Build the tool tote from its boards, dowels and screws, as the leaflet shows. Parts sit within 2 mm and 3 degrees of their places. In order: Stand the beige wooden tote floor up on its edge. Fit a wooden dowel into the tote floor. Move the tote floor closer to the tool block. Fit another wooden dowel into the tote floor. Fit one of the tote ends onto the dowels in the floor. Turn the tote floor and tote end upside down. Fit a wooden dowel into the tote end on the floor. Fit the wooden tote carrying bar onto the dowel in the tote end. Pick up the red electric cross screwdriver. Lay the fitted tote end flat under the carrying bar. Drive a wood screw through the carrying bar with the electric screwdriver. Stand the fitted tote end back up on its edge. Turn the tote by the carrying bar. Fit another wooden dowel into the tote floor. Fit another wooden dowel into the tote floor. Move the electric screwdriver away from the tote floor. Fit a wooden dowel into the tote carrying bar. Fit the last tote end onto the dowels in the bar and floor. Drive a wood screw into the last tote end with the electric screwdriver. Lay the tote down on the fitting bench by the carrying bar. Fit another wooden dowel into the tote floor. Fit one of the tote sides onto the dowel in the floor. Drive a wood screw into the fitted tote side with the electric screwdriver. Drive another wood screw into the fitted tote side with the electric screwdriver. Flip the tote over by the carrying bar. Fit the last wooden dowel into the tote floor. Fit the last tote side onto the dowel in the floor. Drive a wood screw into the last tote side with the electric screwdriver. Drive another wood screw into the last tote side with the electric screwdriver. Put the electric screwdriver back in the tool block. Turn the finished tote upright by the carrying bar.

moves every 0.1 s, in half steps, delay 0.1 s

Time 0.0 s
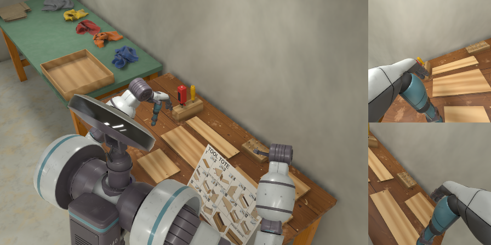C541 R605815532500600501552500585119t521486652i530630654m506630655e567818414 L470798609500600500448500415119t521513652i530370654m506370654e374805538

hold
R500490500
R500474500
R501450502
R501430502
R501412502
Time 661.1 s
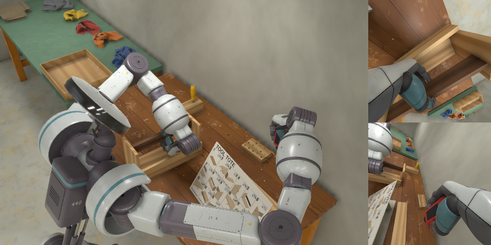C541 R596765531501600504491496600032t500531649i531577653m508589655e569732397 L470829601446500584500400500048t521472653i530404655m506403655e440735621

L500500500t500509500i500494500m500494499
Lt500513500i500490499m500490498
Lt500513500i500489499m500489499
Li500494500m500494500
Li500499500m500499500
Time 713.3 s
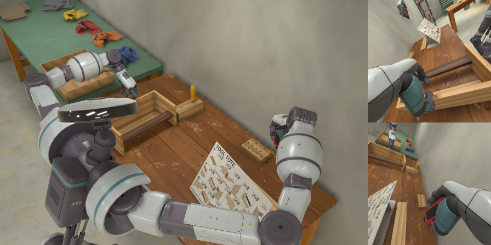C541 R596765531501600504491496600032t501531650i532577653m508589655e569732397 L419822674500600500418499557008t524462633i526421636m509446592e322758614

Lt500500501i500499502m499500501
Lt501507509i499489512m499499514
Lt500527519i500469519m498488538
Lt499541518i502456515m497453556
Rt518546484i497479492 Lt500543510i505463506m498428547
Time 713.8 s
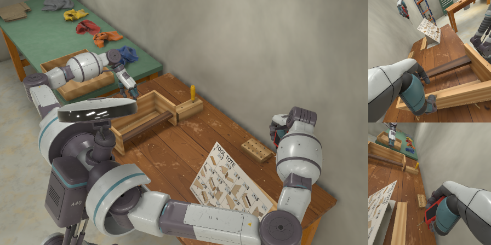C541 R596765531501600504491496599032t501531650i532577653m508589655e569732397 L419822674500600500418499557035t524477648i525401652m507442618e322758614

Lt498528501i504481500m499446525
Lt498514498i502493498m500468503
Lm500486499
hold
hold
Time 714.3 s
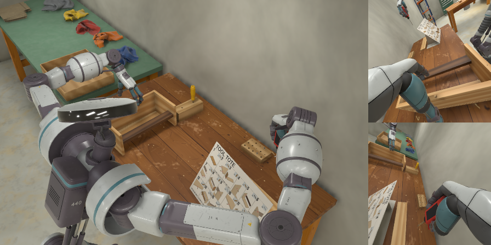C541 R596765531501600504491496600032t501531650i531578653m508589655e569732397 L419822674499600500418499557119t522513652i530371653m506373654e322758614

hold
L502484498t500494501i500506501m500502500
L509466497500502500500t500491501i500510501m500506500
Rt517545484m499480492 L534452491502506500500m500509500e517508509
L561452484504510501500t499495500m500505500
L586452480506514503500m500505500
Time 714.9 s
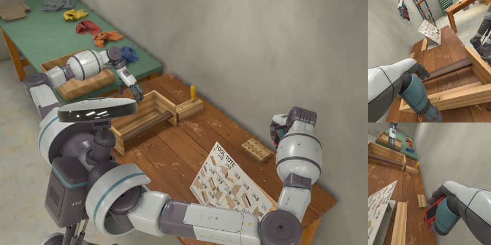C541 R595765531501600504491496599032t501531650i530578653m508589655e569732397 L421816674500600501419499558108t522506653i530380654m506375654e324758615

L595452477506516503500
L599452478506518503500
L595450477508518503500
L597450475508516501500e592524531
L597450475506516501500e594516530
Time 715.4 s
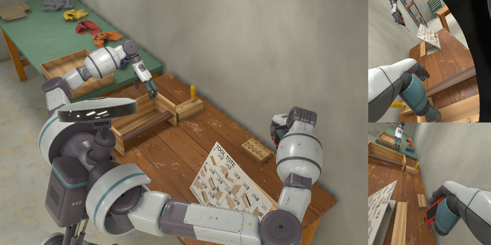C541 R596765531501600504491496600032t500531650i530578653m507589655e569732397 L445803668498600507428494569103t521504653i530381654m506380654e342770623

L597456475506518503500
L600464474506518503500
L603472474504516503500
Rt516545484i499478491m500479492 L606480473504516503500
L606488471502516500500
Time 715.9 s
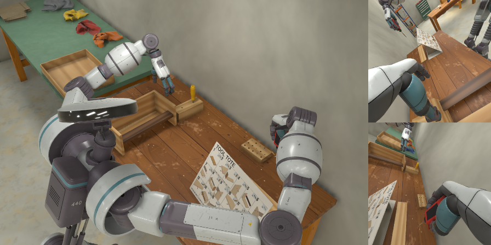C541 R596765531501600504491496600032t500531650i530578653m507589655e569732397 L470793662497599512439489579103t521504653i530381654m506380654e369773629

L606492471502516500500
L604500470500516502500e605494501
L606500471500518502500e604486497
L604492468496518499500e598468498
L599480465492516499500e598464496
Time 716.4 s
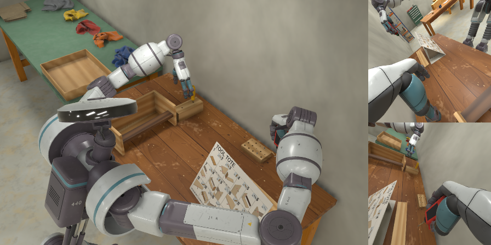C541 R596765531501600504491496600031t499531649i531577653m507589655e569732397 L500791654498599512454488588103t521504653i530381654m506380654e402771630

L586468467488514498500e590462492
L572464469484514497500e579458491
L552466478486510498500e558464491
L533476487490508496500e540478492
L515492492
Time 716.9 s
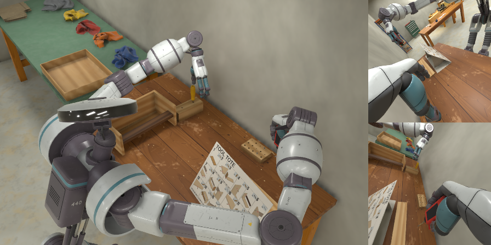C541 R596765531501600504491496600031t499531649i531577653m508589655e569732397 L519784646499600502464498593103t521504653i530381654m506380654e418763628

hold
hold
hold
hold
hold
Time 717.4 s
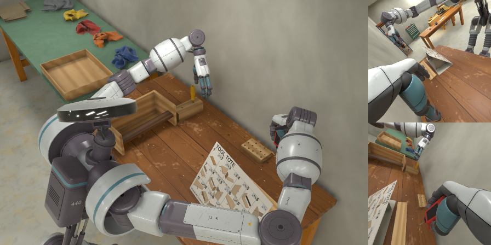C541 R596765531501600504491496600031t499531649i531577653m508589655e568732397 L521783645500600500465500594103t521504653i530381654m506380654e421762627

L500498500
hold
L500498500
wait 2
B500498498
B500494491
B499487481
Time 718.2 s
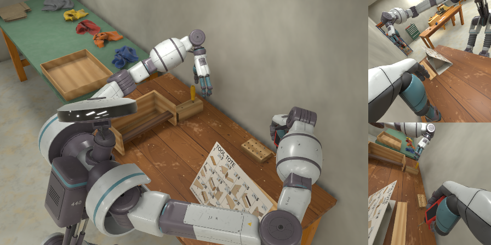C541 R596765530501600504491496600031t499531649i531577653m508589655e569732396 L521782645501600500465501594103t521504653i530381654m506380654e421762627

B498480470
L505496491502500502500 B497474461
L505496491 B497469454
B496466449
B496464446
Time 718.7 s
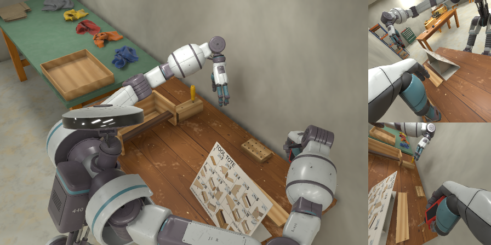C541 R608766501501600504502496600031t499531649i531577653m508589655e566732371 L546782623500600500476500597103t521504653i530381654m506380654e445762616

B496464446
B496465448
B496467452
B497471457
B498477465
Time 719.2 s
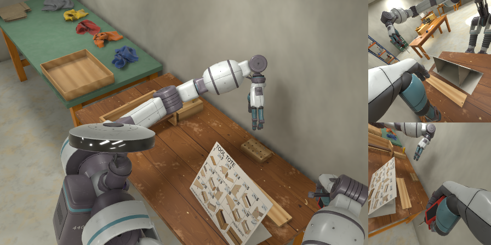C541 R621766447502600504521496598031t499531649i531577653m508589655e555732327 L583782579500600500494500600103t521504653i530381654m506380654e483762591

B498483474
B499490485
hold
hold
hold
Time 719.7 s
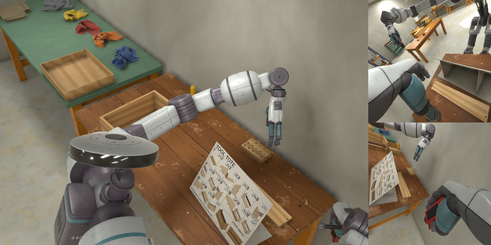C541 R623766423502600504528495596031t499531649i531577653m508589655e548732309 L596782557500600501502499600103t521504653i530381654m506380654e497762578

hold
hold
hold
hold
hold
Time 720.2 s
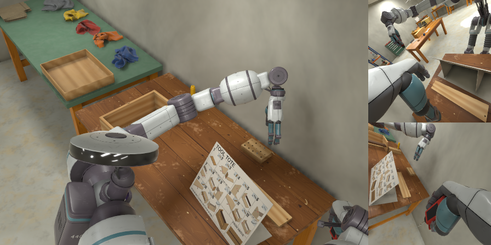C541 R623765424502600504528496596031t499531649i531577653m508589655e548732310 L596782558500600500502500600103t521504653i530381654m506380654e497762578

hold
hold
Le492476510
Le485458518
Le484448520
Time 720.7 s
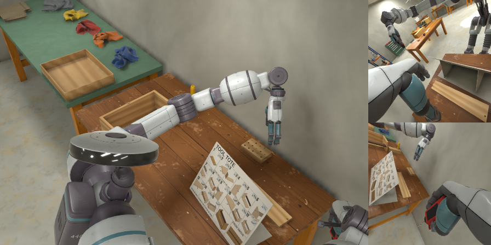C541 R623766424502600504528496596031t499531649i531577653m508589655e548732310 L596783558500600500502500600103t521504653i530381654m506380654e496761579

Le485452518
Le487450515
Le488452511
Le490452508
Le491452506
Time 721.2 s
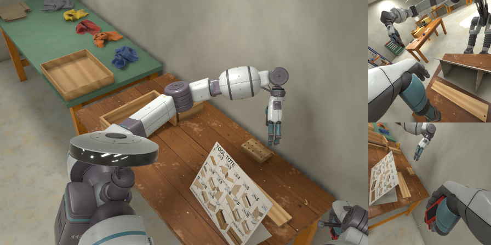C541 R623766424502600504528496596031t499531649i531577653m508589655e549732310 L596783559499600500502500600103t521504653i530381654m506380654e493748583

Le493452506
Le493452504
Le496454501
Le498452498
Le499452496
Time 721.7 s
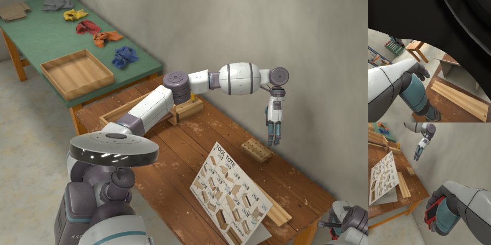C541 R623765424502600504528496596031t499531649i531577653m508589655e549732310 L596782558500600500502500600103t521504653i530381654m506380654e491735584

Le499452494
Le498450492
Le502450489
Le501452487
Le505448485
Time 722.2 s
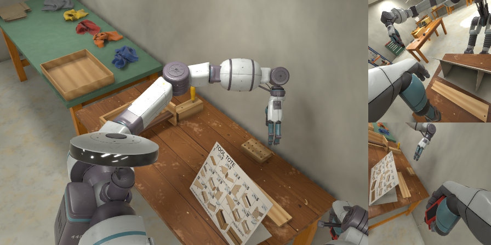C541 R623766424502600504528496596031t499531649i531577653m508589655e549732310 L596783559499600500502500600103t521504653i530381654m506380654e491723582

Re498494498 Le504450483
Le505468487
hold
hold
hold
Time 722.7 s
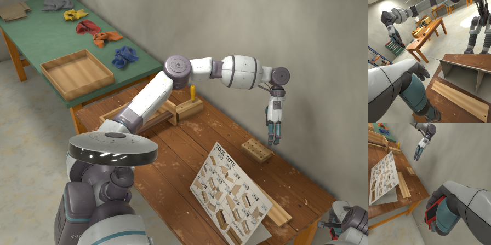C541 R623766424502600504528496596031t499531649i531577653m508589655e548731310 L596782558499600500502500600103t521504653i530381654m506380654e492714579

L500498500
hold
L500502498500504498500
L501510496500510500500
L502522491500518500500e519526494
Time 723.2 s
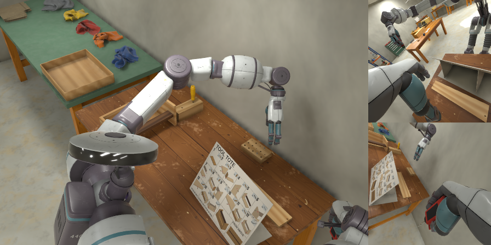C541 R623765424502600504528496596031t499531649i531577653m508589655e548731310 L596782558500600500503500600103t521504653i530381654m506380654e492714579

Re502506502 L505532487500526500500e528542490
L505540485500534500500e538550486
L508536482500538500500e540544477
L504544481500538502500e543536470
L506542480502538500500
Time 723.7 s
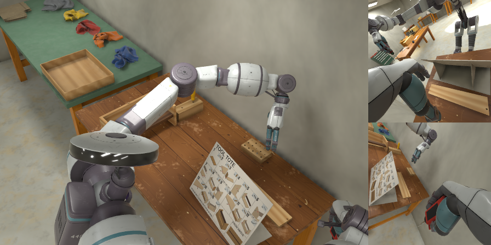C541 R623765424502600504528496596031t499531649i531577653m508589655e549733310 L597790555500600499527501596103t521504653i530381654m506380654e499723576

L506542480502538500500
L504548481500538500500
L500554482500538500500
L495564479502538500500e529522475
L484580475502538502500e522526481
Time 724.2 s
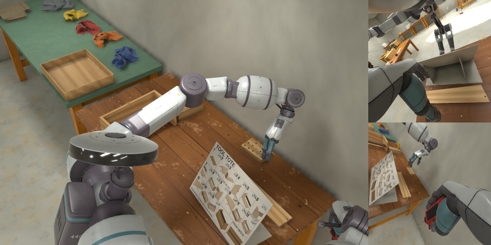C541 R623765424502600504528496596031t499531649i531577653m508589655e549732310 L598802550501600499558501582103t521504653i530381654m506380654e508731568

L478592472502536502500e514534489
L472600473500530500500e506538499
L472598475500526500500e502536500
Re498492498 L473588481500520500500e502534500
L481578486500512500500e502532498
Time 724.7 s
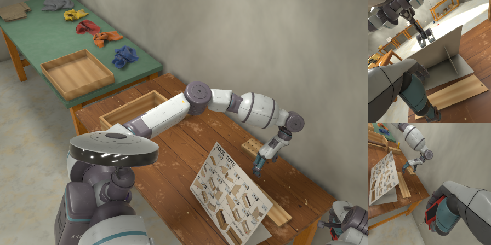C541 R623766424502600504528496596031t499531649i531577653m508589655e549733310 L592826544500600499579500561103t521504653i530381654m506380654e512739566

L485568489502506500500e502530498
L488568490500504500500e502536498
L488568492e505532495
L490568494
L493558495
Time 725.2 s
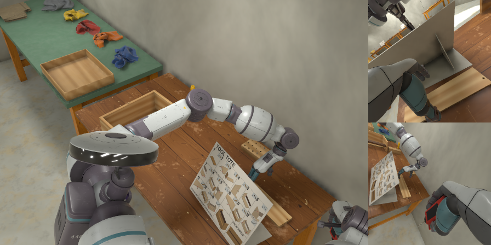C541 R623766424502600504528496596031t499531649i531577653m508589655e549732310 L588844541500600499583501555103t521504653i530381654m506380654e513748565

L493548495
L495528497
L496512499
hold
hold
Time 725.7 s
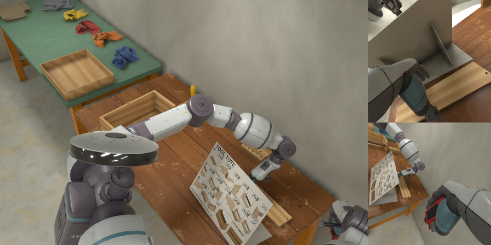C541 R623765424502600504528496596031t499531649i531577653m508589655e548732310 L587855540500600499583501556103t521504653i530381654m506380654e513754564

L500502500
L503512497502500500500
L505526497
L505534497
L503538497502502500500e511518483
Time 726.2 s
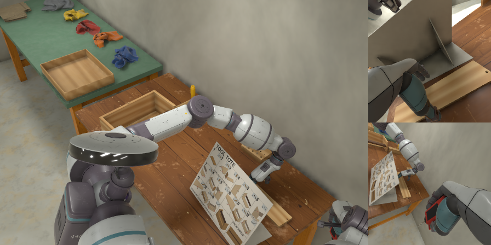C541 R623765424502600504528496596031t499531649i531577653m508589655e548732310 L588857539500600500583500556103t521504653i530381654m506380654e514756563

L502536498e511516485
L500532500e508516488
L498528500
L500522500
L498514500
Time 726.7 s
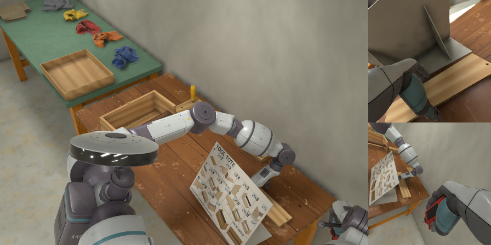C541 R623765424502600504528496596031t499531649i531577653m508589655e548732310 L588866539500600500584500555103t521504653i530381654m506380654e516760559

hold
L500500500
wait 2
L500504500
L500506500
Rt517544485i499477491m500479493 L500506500
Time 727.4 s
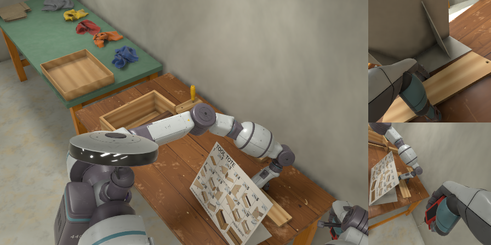C541 R623765424502600504528496596031t499531649i531577653m508589655e548732310 L588868539500600500584500555103t521504653i530381654m506380654e516762559

L500506500
hold
Lm500500501
hold
L500502500
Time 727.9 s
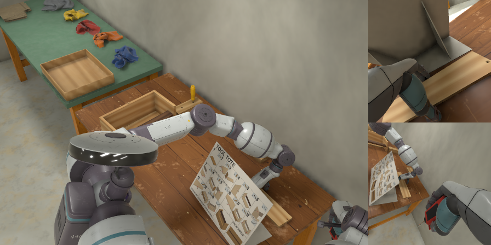C541 R623765424502600504528496596031t499532649i531577653m509589655e548732310 L588868539500600500584500555103t521504653i530381654m506380654e516763558

L500498500t500497501i500504501m500503501
Lt500494500i500507500m500505500
hold
Li500504500m500505500
Lt500496500i500505500m500505500
Lt500494500i500506500m500505500
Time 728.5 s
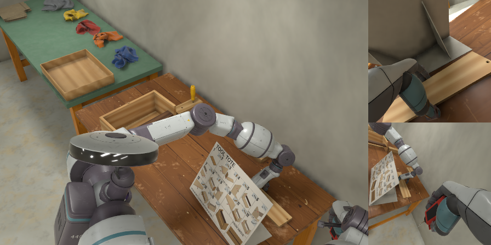C541 R623765424502600504528496596031t499532649i531577653m509589655e548732310 L588868539500600500584500555091t521498653i529388654m506385654e516762559

Rt519544485 Li500501500m500505500
Lt500495500m500505500
Lt500501500m500505500
Lt500499500i500502500m499500500
Lt501480499i500514500m500506499
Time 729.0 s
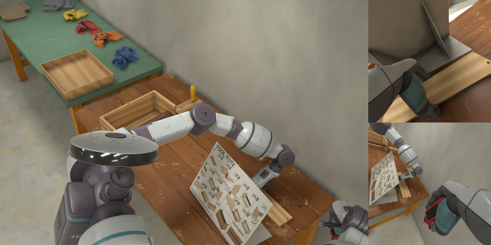C541 R623765424502600504528496596031t499532649i532577653m509589655e548732310 L588868539500600500584500555083t521494653i529389654m506391654e516762559

Lt503459495i500526498m500512498
Lt504446489i500535496m500518498
Lm500518498
Lt504446488i500536495m500520497
hold
Lt504446487
L500498500
L500486500
L500470500
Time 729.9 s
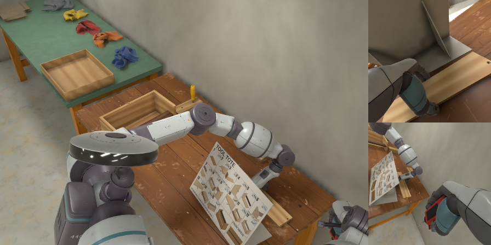C541 R623765424502600504528496596031t499532649i532577653m509589655e548732310 L588868539500600501584499555078t521490653i530392655m506392654e516762559

L503454503e498470511
L505442505e498464509
Rt520544485 L508424510498498500500e498458511
L516404515498494500500e496450511
L519396522500488502500e496448509
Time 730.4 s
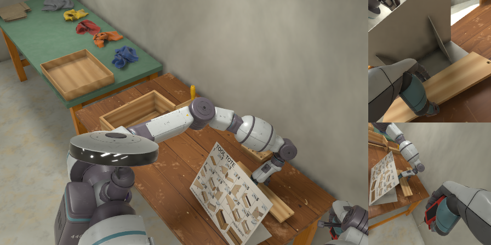C541 R623765424502600504528496596031t499531649i532577653m509589655e548732310 L589856540501600500583499555078t521490653i530392655m506392654e515754561

L524392525500484500500e498452509
L525390531500480500500e494456510
L523390532500478500500e495454507
L519390529500476500500e490454510
L514386526500472500500e483452516
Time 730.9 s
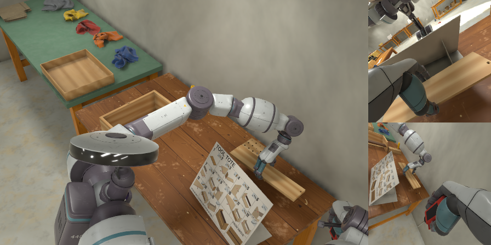C541 R623766424502600504528496596031t500531649i532577653m509589655e548732310 L596826548500600501573500568078t521490653i530392655m506392654e513739565

L505386521500466500500e475448524
L498388519498462500500e466448530
L491396516498462500500e456450534
L486408511498462500500e451456537
L483422508500460500500e447458540
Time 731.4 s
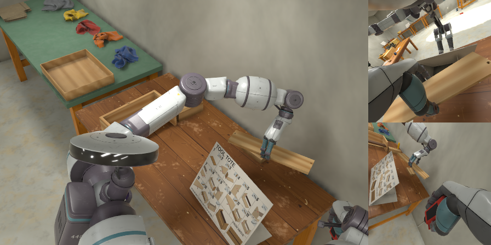C541 R623766424502600504528496596031t500531649i532577653m509589655e549732310 L597801552500600501552500586078t521490653i530392655m506392654e506729570

L482434504500460500500e445468541
L480452502498460498500e438486546
L477464499498460498500e435494547
L475474499498460498500
L475478497498460498500
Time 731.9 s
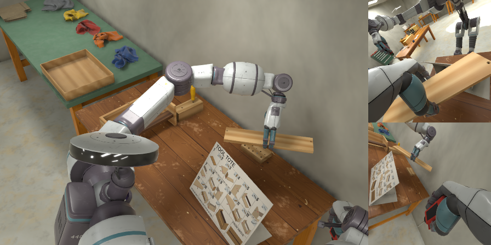C541 R623766424502600504528496596031t500531649i532577653m509589655e548732310 L592786553499600501518499598078t521490653i530392655m506392654e491722581

L474482495498460500500
L476482493498460500500e438486534
L476480493498462498500e437482528
L474480495498462498500e437484528
L474480495500460498500e438486526
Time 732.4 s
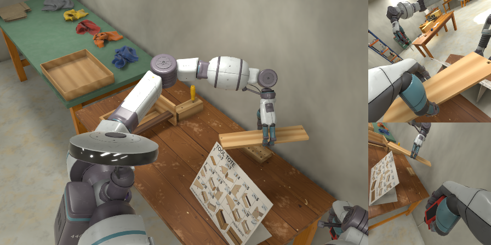C541 R623766424502600504528496596031t500531649i532577653m509589655e548732310 L586781552499600501483499599078t521490653i530392655m506392654e476719590

L475478497500460498500e437480522
L474486495498464500500e445486518
L481480496498468498500e450486515
L485486495500476498500e461490511
L487494499500482500500e473496508
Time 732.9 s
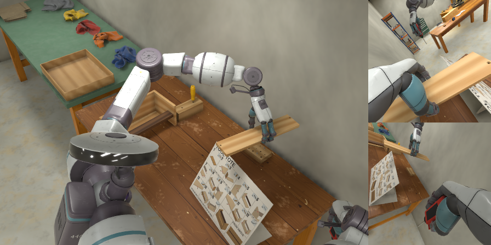C541 R623765424502600504528496596031t500531649i532577653m509589655e548731310 L580776551499600500452500588078t521490653i530392655m506392654e461714595

Le486496503
L498496500
hold
hold
hold
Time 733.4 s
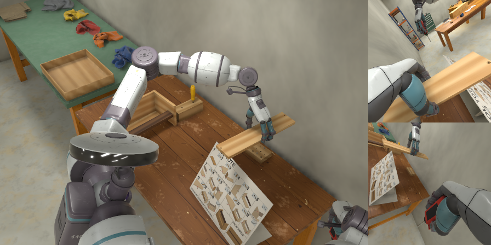C541 R623766424502600504528496596031t500531649i532577653m509589655e549732310 L579775551499600500445499583078t521490653i530392655m506392654e458714596

hold
B500501501
B500503503
B500507507
B500512511
B500516515
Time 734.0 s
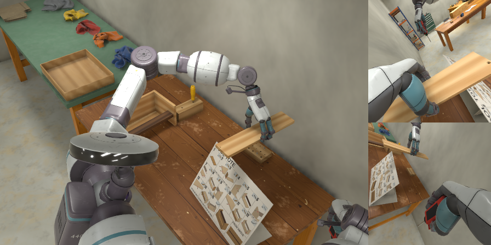C541 R623766426502600504528496596031t500531649i532577653m509589655e549732312 L578775553499600500444499583078t521490653i530392655m506392654e456713597

B500520519
B500524523
B500527526
B500529528
B499532531
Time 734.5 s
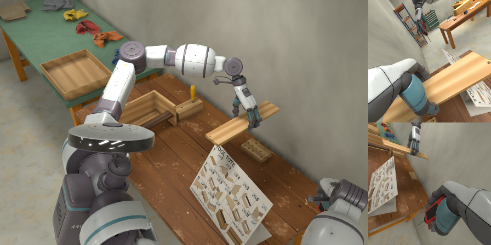C541 R619766451502600504521496598031t500531649i532577653m509589655e554732331 L565775574499600500439499579078t521490653i530392655m506392654e440713609

B499535533
B499537535
B499538537
B499540539
B499541539
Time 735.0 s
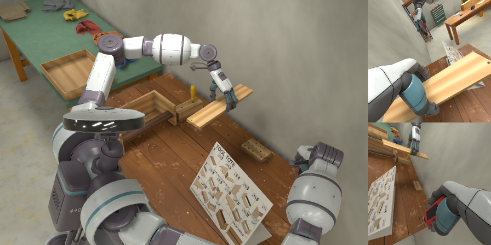C541 R609766491501600504509496600031t500531649i532577653m509589655e558732364 L540775606499600500430500571078t521490653i530392655m506392654e412713626

B499541539
B499541539
B499540539
B500539538
B500538537
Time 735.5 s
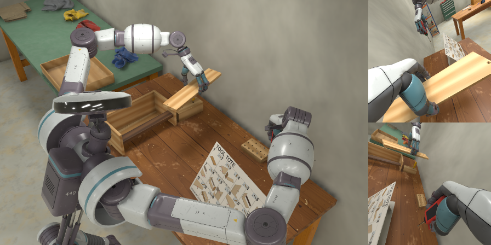C541 R591766535501600504495496600031t500531649i532577653m509589655e558732403 L507775640499600500420500560078t521490653i530392655m506392654e377714642

B499537535
B499535533
B499532531
B500529528
B500526525
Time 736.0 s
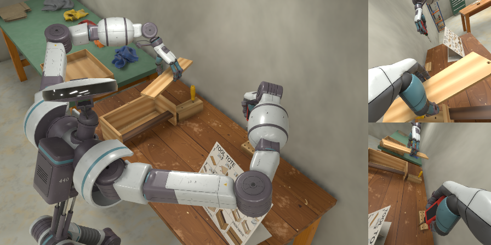C541 R570765572500600504483496598031t500531649i532577653m509589655e554732436 L473775666500600500414500550078t521490653i530392655m506392654e345714652

B500522522
Li498536494m501520497 B500519519
Rt520545485i497477490 B500515515
B500511510
B500507506
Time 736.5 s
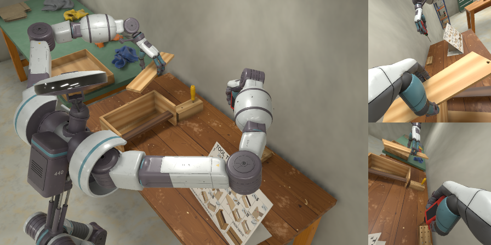C541 R555765593500600504475496597031t500531649i531577653m509589655e550732457 L452775680500600500410500544078t521490653i529392654m506392654e325714656

hold
hold
hold
L497494497500494500500
L492488497500486500500
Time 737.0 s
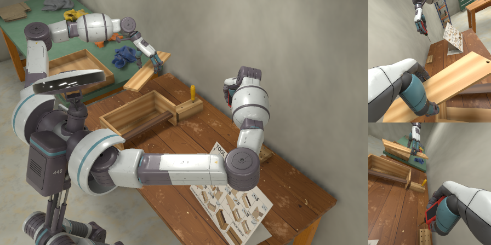C541 R553766596500600504474496597032t500531650i529578653m508589655e549732459 L449775681499600500410500543078t521490653i528392654m506392654e322714657

L487482495500476500500
L486478491500468500500
L487474489501464498500e457494485
L485474488501462498500e456504487
Rt519545484 L484476490500460500500e458508488
